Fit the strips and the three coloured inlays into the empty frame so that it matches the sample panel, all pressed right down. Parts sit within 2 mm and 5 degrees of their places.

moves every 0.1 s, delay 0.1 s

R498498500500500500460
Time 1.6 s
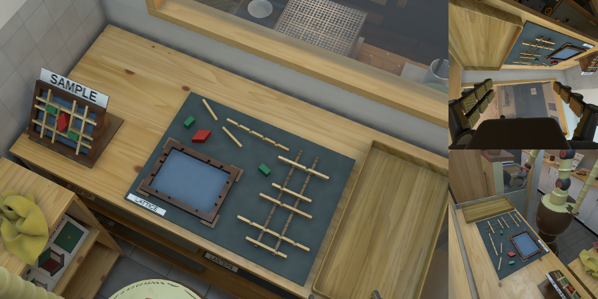C563 R558773297494548587401490499132e506652254

R496501503499499500460
R492505507497496501460
R485512515492492503500
R477520524487487504460
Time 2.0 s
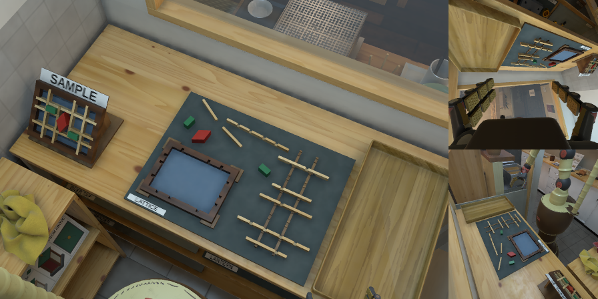C563 R556775299490551586401489495124e506652255

R469528530482481504460
R463533533477477502460
R464534532474475499460
R467532529474473495460
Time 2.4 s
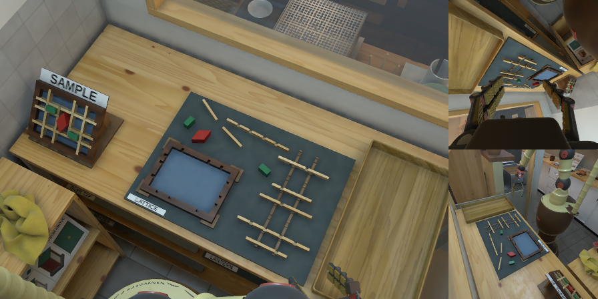C563 R543788311466571561406480472092e508651268

R474528527476473490460
R481524527479473485460
R486518532482473482460
R490514539486472480460
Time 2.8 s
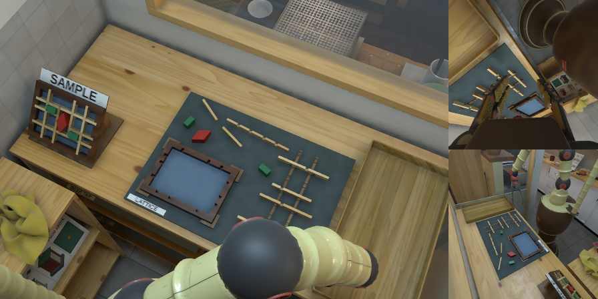C563 R532800323464591519420480443063e503650288

R492509547491473479468
R491505550496474480500
R490504546500478483500
R490507537502482487500
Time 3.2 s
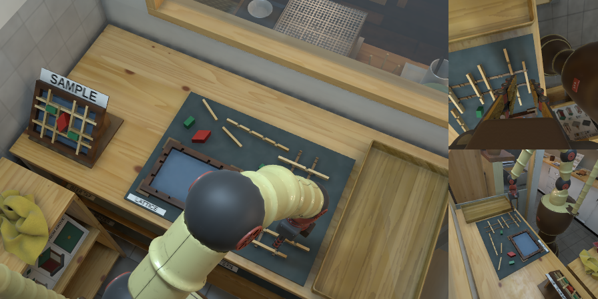C563 R528804343490599498444493418027e492648305

R493513524503489492500
R496519511502496497500
R499520502
R500515499
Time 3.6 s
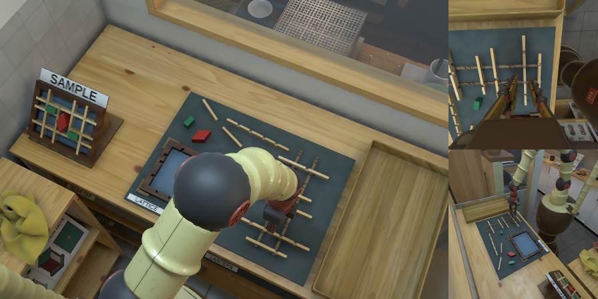C563 R525810352500600499455500411026e488651313

R500508498
R500503498
R500501499
R500501499
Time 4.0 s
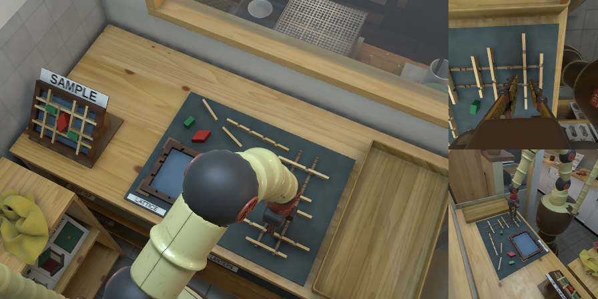C563 R526815353500600500455500411026e491654315

hold
hold
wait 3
R500498498
R500497498
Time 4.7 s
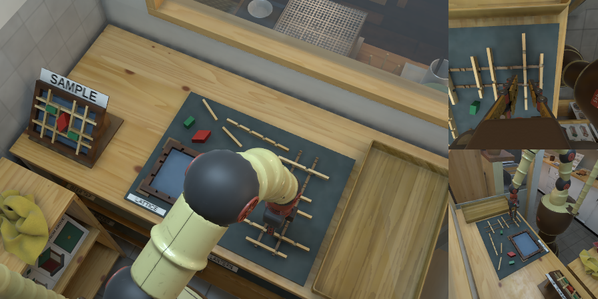C563 R526815352500600500455500411026e491654315

hold
hold
hold
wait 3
R499504497
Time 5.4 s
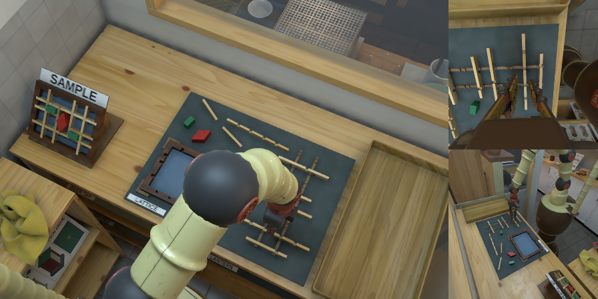C563 R526815352500600500455500411026e491654315

R499510495501500499500
R499515495
R500516497
R500515499
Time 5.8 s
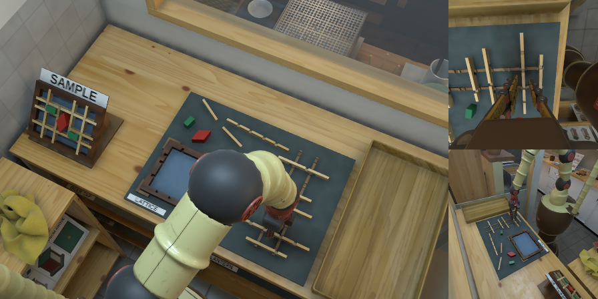C563 R525820351501600501455501411026e493656316

R500513499
R499509499
R499505498
R500502499
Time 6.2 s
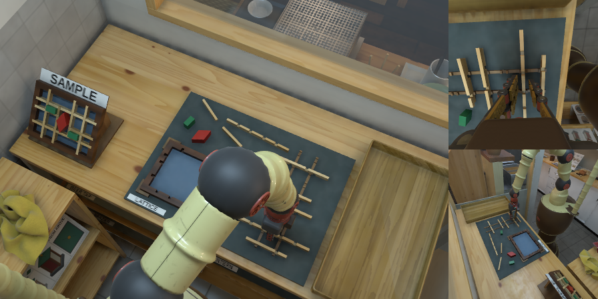C563 R525826351501600500455501411026e496660320

R500500499
hold
R500498499500500500474
hold
R500499499
hold
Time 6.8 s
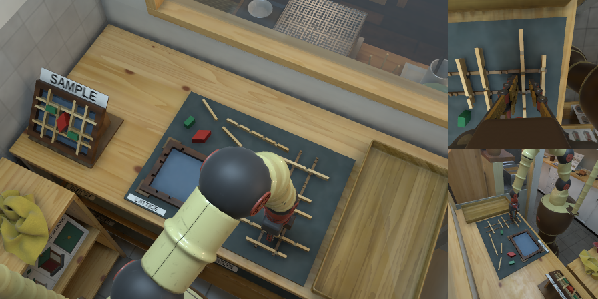C563 R525826351501600500455501411026e496661320

hold
hold
hold
hold
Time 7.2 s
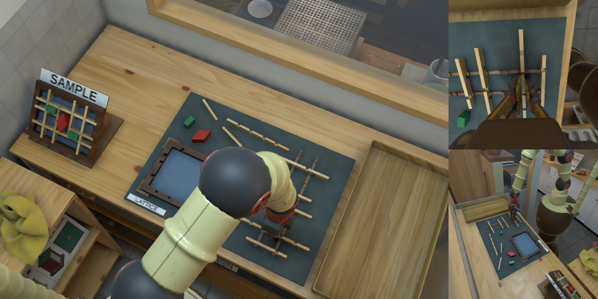C563 R525826351501600500455501411008e496661320

hold
hold
hold
hold
R500491499
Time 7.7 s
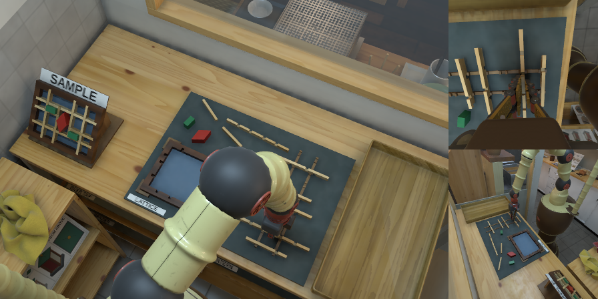C563 R525826351501600500455501411007e496661320

R498482500
R491471504
R481466508499500501500
R466470519498500501500
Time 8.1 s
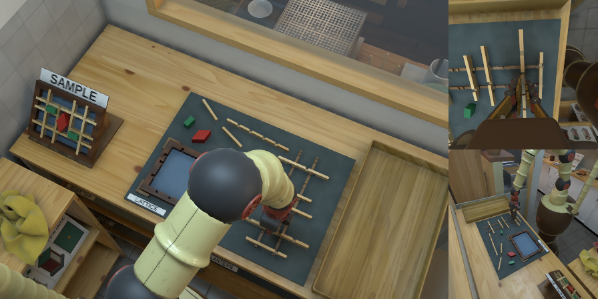C563 R523818352501600501454501411007e492656317

R452481527497500502500
R445491531497500502500
R443496532498500503500
R443498531498500503500
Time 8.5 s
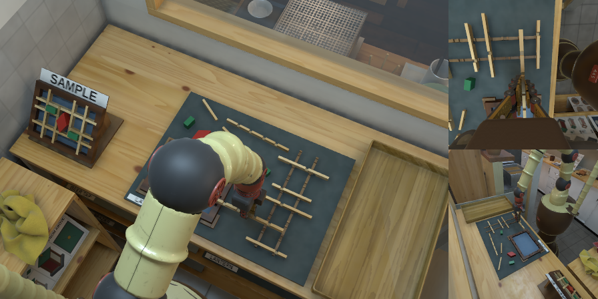C563 R506811361500600497454497411007e479651319

R443499531498500503500
R443500530498500504500
R444501530498500504500
R448504529
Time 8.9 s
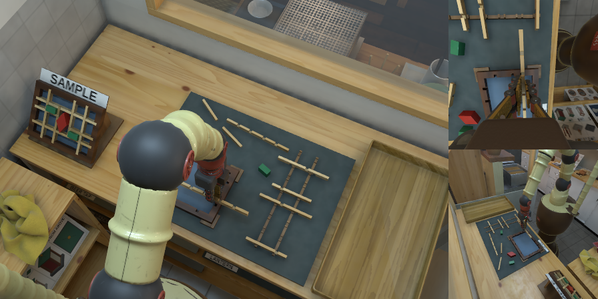C563 R479811376498600492455492411007e467652327

R452508526499500503500
R463513519
R476516512500501502500
R489516505
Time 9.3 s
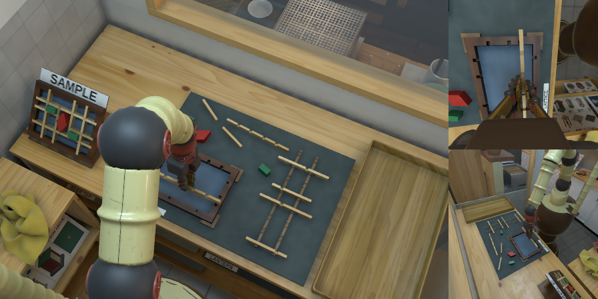C563 R461816385496599490455489411007e458657336

R497512500
R500506499
hold
R499500499
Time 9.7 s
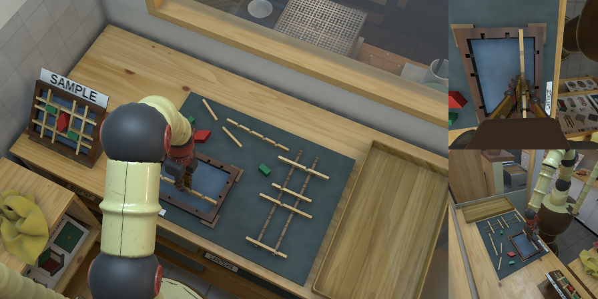C563 R459820386494599490454489412007e457660340

hold
R500499499
hold
hold
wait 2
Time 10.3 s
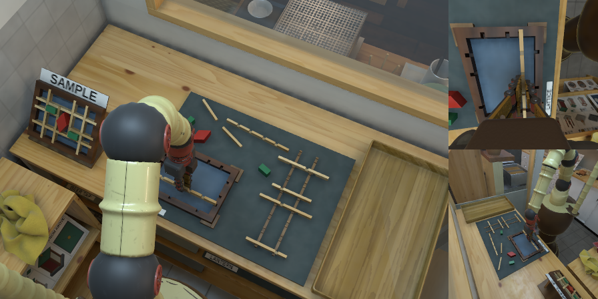C563 R459821386495599490454489412007e457661340

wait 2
R501499499500500501500
R501502499
R501503499500500501500
R500502498
R500501498
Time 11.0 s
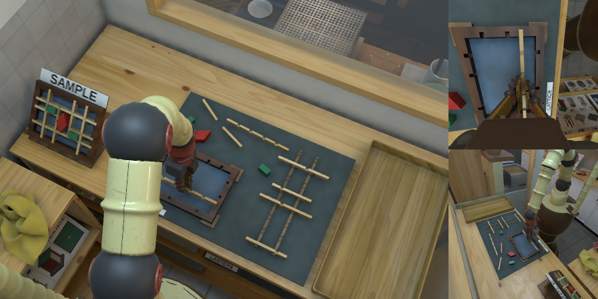C563 R459822386493599490454488412007e458662341

R501500497
R502500498501500499500
R502500499502500499500
R501500500504500498500
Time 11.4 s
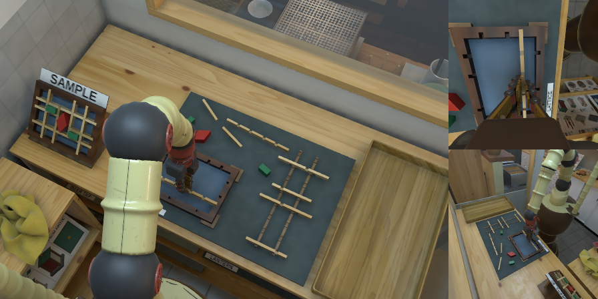C563 R460823386494599490454489412007e458662341

R499500499507499497500
R499502499507500497500
R499504498505500497500
R500504498503500498500
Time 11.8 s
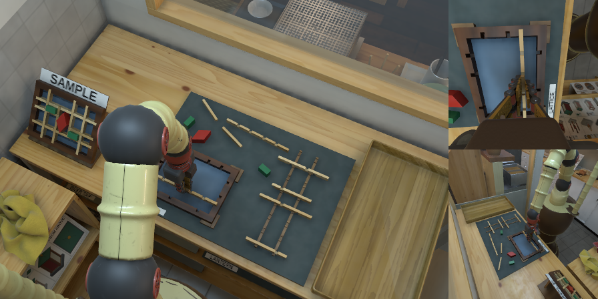C563 R459823386498600498454497411007e456661339

R500503498
R500503498
R500503499
R500502499
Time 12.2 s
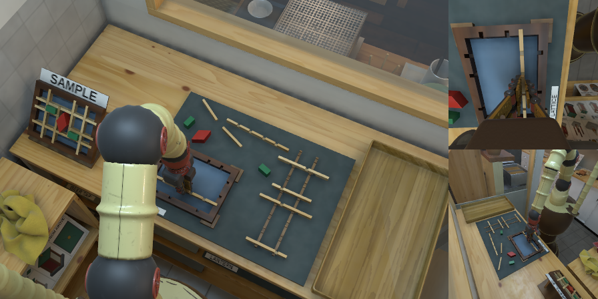C563 R459825386499600500454500411007e456662339

hold
hold
R500499499500500500514
R500499499500500500510
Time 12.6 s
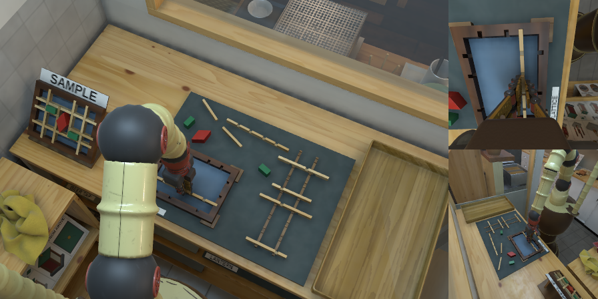C563 R459827386500600500454500411007e456662340

hold
hold
hold
hold
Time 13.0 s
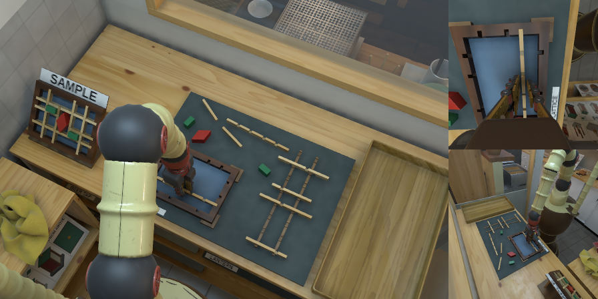C563 R459827386500600500454500411017e456663340

R500497498
R500493498
R501490499
R501489499
R500490498
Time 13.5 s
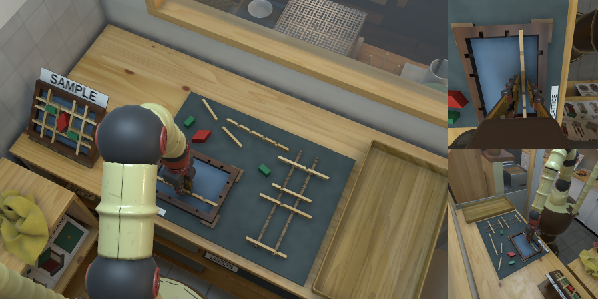C563 R459825386500600500454500411017e456661339

R498492496
R496495493
R496499491
R497502493
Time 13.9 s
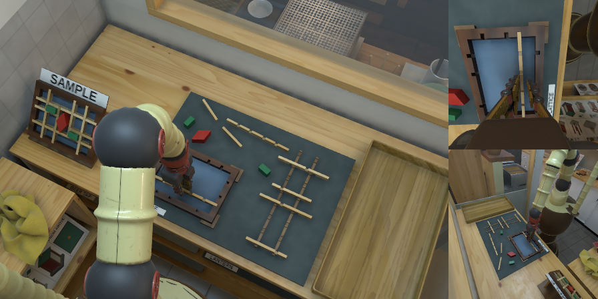C563 R459822384500600500454500411017e455659337

R498505495
R500506497
hold
R500501498
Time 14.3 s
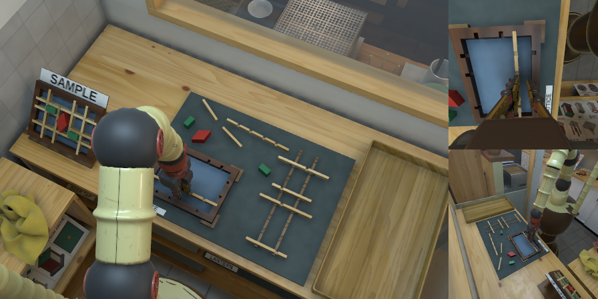C563 R458824383500600500454500411017e455660337

hold
hold
R500493498500500501505
R503484500
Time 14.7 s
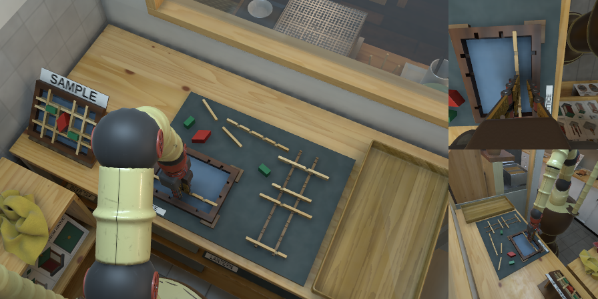C563 R458824383500600500454500411017e455660337

R514473509
R526469518500501500500
R540475530500502500505
R549486536
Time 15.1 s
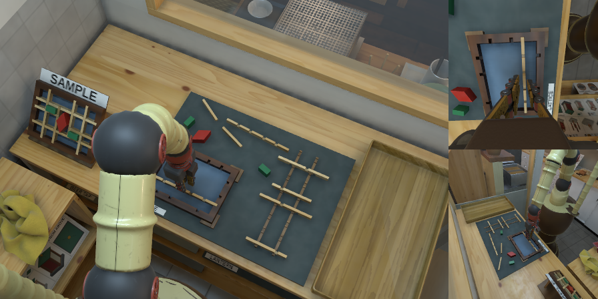C563 R463815387499600501454500411020e457655333

R554494540499502499497
R554497540500502499500
R553499540500502499500
R553499539501502499507
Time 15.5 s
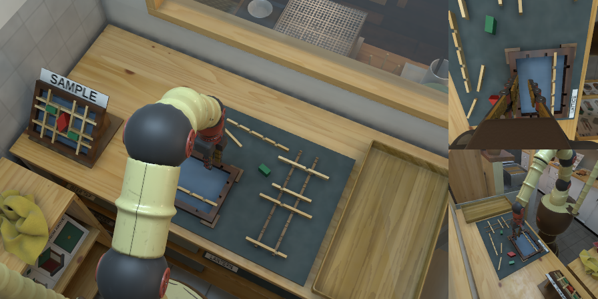C563 R484812404499600499451499413022e468661340

R552501538501502499500
R549505535
R541509529501501499500
R530513522
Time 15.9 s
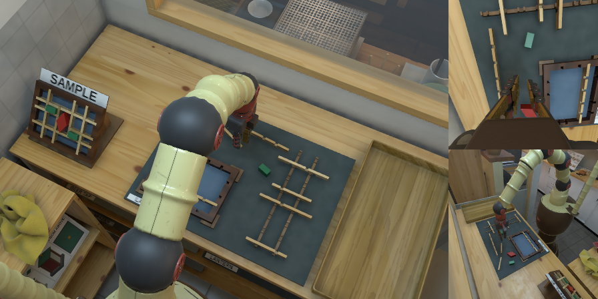C563 R505813421498600499449498414019e479671349

R517513512
R508511505
R502506501
R500503499
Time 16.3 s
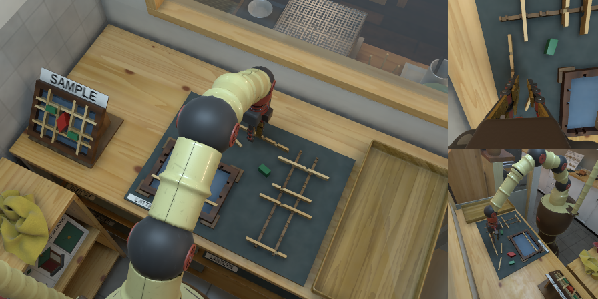C563 R514819428499600499449499414019e484680355

hold
hold
hold
hold
hold
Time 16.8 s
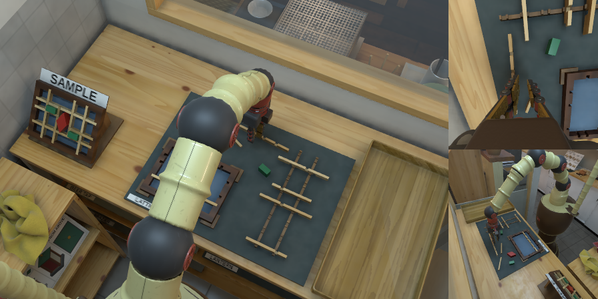C563 R514820428499600500449500414019e484680355

hold
R503498505
R507499510
R509504513500501500500
R509510511
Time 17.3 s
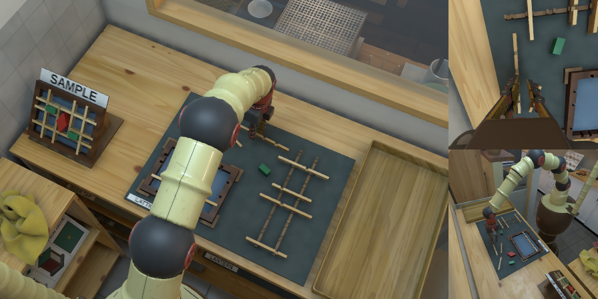C563 R516821431499600500449500414019e485682356

R505512506
R502511501501500499500
R500508499
R499505498
